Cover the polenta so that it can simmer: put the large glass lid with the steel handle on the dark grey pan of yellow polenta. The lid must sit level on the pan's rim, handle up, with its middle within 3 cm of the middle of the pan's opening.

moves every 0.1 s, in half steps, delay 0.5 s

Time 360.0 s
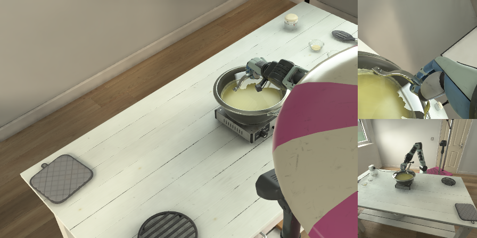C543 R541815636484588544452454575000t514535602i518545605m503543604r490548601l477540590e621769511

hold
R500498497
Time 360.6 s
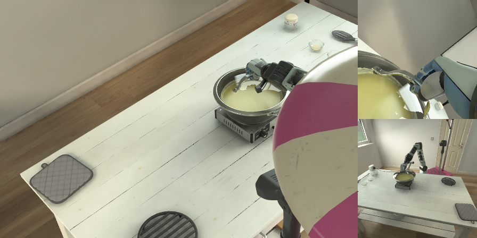C543 R541816636484588544452454575000t514535602i518544604m503543603r490547600l477540590e621769511

hold
hold
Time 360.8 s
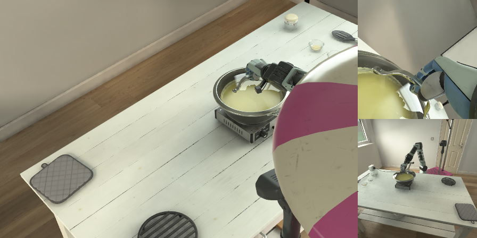C543 R541816636484588544452454575000t514535602i518544604m503543603r490547600l477540590e621769511

hold
hold
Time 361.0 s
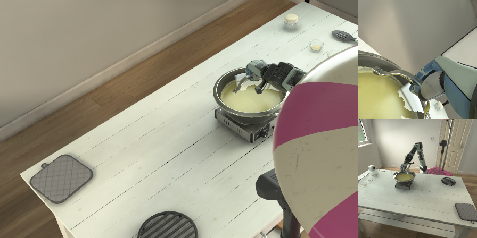C543 R541817636484588544452454575000t514535602i518545604m503543603r490547600l477540590e620769511

hold
R499498498t500519491i498483491r500495497l501499500
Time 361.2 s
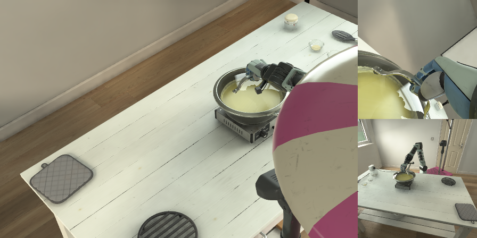C543 R541817636485588545452454574000t514535602i518544604m504543603r490547600l477540590e620769511

Rt500508497i499492497m500499500r500498499l501500500
Rt500499500i500501500m500501500r500501500l500501500
Rt500499500i500502500m500502500r500502500l499502500
Rt500498500i500502500m500504500r500503500l500503500
Rt500498500i500503500m500504500r500504500l499504500
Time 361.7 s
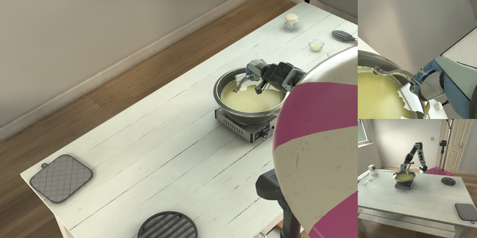C543 R541817636484588545452454574000t514535602i518544604m504543603r490547600l477540590e620769511

Rt500488501i500513500m500513501r500510501l499515502
Rt499482501i500515500m500514501r500511501l499519502
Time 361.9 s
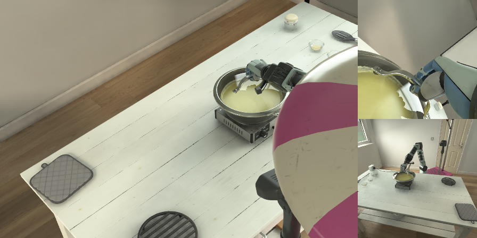C543 R541817636484588545452454574000t514533602i518545604m503543603r489547600l477540590e620769511

Rt499488501m500513501r500509501l501516501
Ri500505501r500505501l501510500
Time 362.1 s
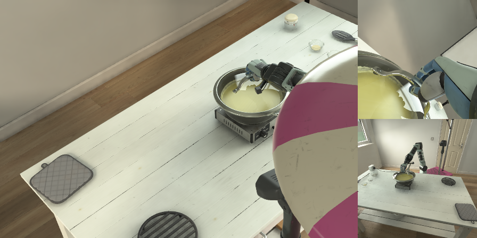C543 R541817636484588545452454574002t514531602i518547604m503544603r489549600l476541590e620769511

Rt500499501r500503501l502505500
Rm500502501
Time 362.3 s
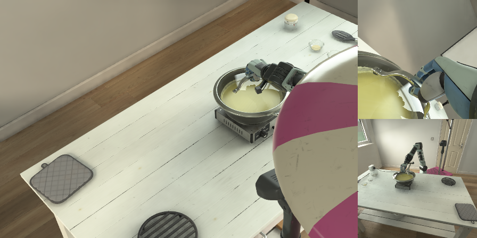C543 R541816636484588544452454575006t513530603i518549605m503547603r489552600l476544590e620769511

Rt500498501i500502500m500503501r500502500l501503500
R501494494t500498500m500503500r500503500
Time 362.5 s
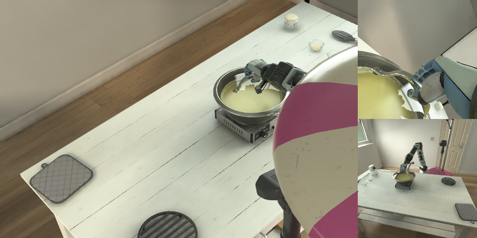C543 R541817636484588544452454575028t513518604i518560605m503558604r489560601l475558592e620769511

R501488492r500502500
R504480489t500495500i499506500m500505500r500505500l500504500
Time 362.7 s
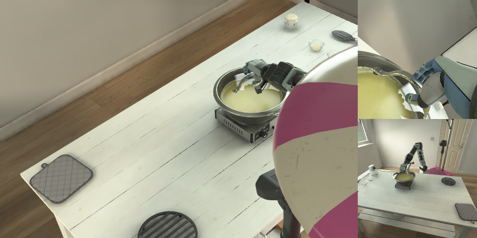C543 R541817636484588544452454575035t513515604i518563606m503562605r489563602l476565592e620769511

R506472488t500498500i499502500m500502500r500502500l500502500
R503464485t500491500i500509500m500509500r500509500l500507500
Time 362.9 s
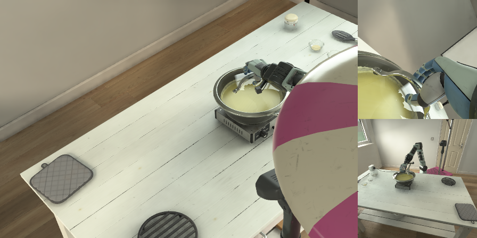C543 R541817636484588544452454575036t513515605i518563606m503564605r489564602l477566592e620769511

R504460482t500498500i500502500m500502500r500502500l500505500
R505452478t500491500i500509500m500509500r500509500l500508498
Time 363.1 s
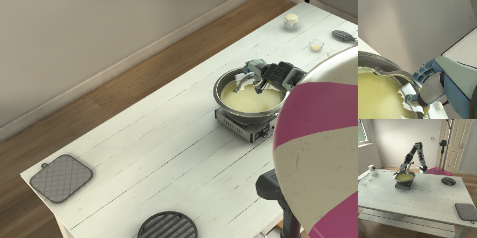C543 R541815635484588544452454575040t512513604i518565605m503566605r489566602l477567592e621769511

R507440477t500495500i500504500m500502500r500502500l500502499
R509428475t500490500i500510500m500510500r500510500l500507497
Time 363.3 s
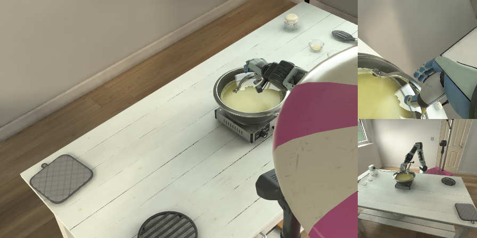C543 R542813634484588544452454575044t512511605i517568605m503568605r489568602l477569592e622769509

R510424477t500486499i500513499m500514500r500514500l500510495
R510422477l500508496
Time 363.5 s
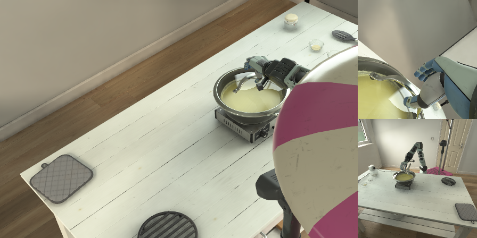C543 R542809633484588544452454575052t512507605i518572606m503572605r489572602l477574592e622768507

R508424478i500506499l500505498
R507428479l500501500
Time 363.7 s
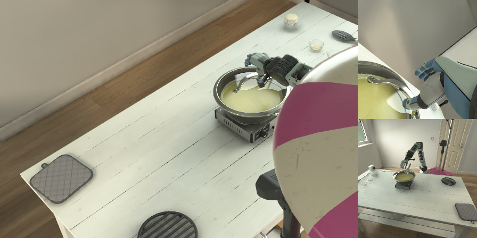C543 R543803630484588544452454575060t512503605i518576606m503575605r489576602l477577591e623767504

R505430483l500501500
R504438486l500501499
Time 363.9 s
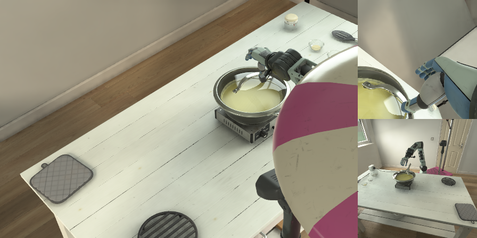C543 R544794628484588544452454575074t512496605i518583606m503583606r489583603l477582589e624767501

R504450489
R504462492
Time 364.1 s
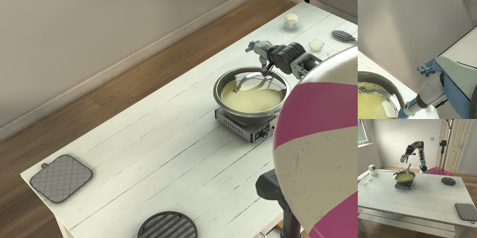C543 R545786626484588544452454575081t512490603i518589604m503589605r489589603l476586586e623766499

R502470493
R501480494
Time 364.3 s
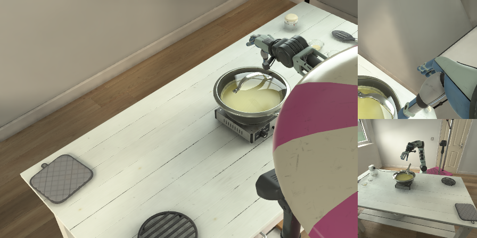C543 R546779624484588544452454575081t512490603i518588605m503589605r489589603l476587586e623766498

hold
hold
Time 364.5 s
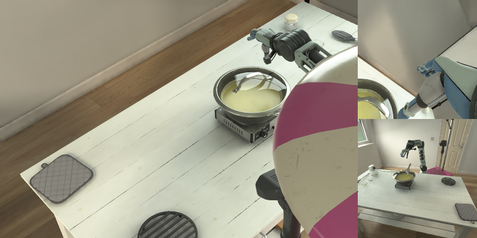C543 R546773623484588544452454575081t512489603i518588605m503589605r489590603l477586587e623766498

hold
hold
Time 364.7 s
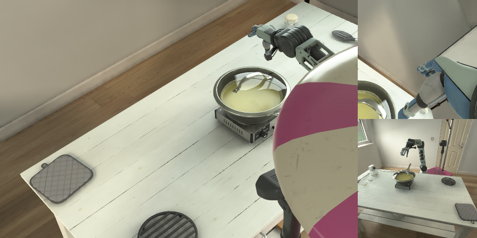C543 R547770622484588544452454575081t512489603i518588605m503589605r489590603l477585587e623766498

hold
hold
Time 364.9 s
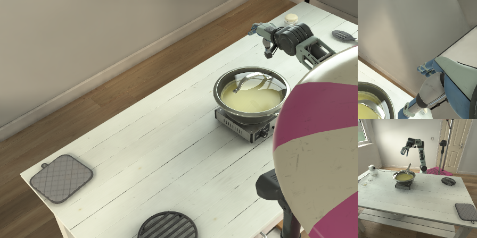C543 R547769622484588544452454575081t512489603i518588605m503589605r489590603l477585587e623766498

hold
hold
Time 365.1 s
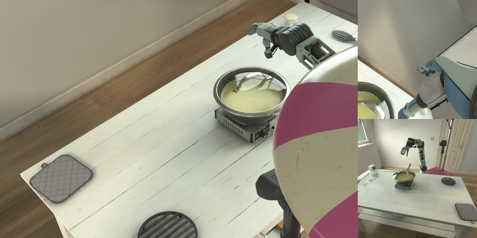C543 R547769622484588544452454575081t512489603i518588605m503589605r489590603l477585587e623766498

hold
hold
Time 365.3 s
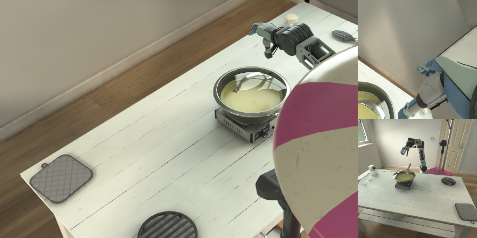C543 R547769622484588544452454575081t512489603i518588605m503589605r489590603l477585587e623766498

hold
hold
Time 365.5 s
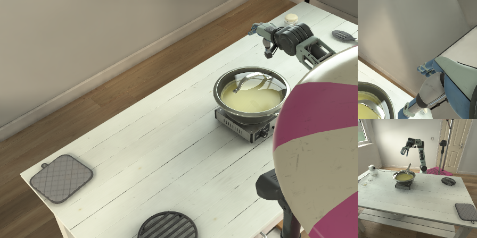C543 R547769622484588544452454575081t512489603i518588605m503589605r489590603l477585587e623766498

hold
hold
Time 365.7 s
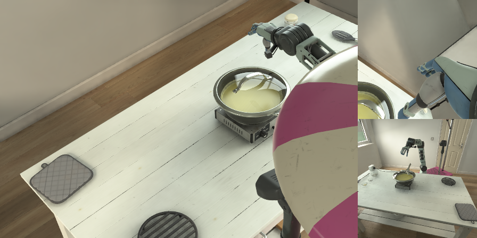C543 R547769622484588544452454575081t512489603i518588605m503589605r489590603l477585587e623766498

done
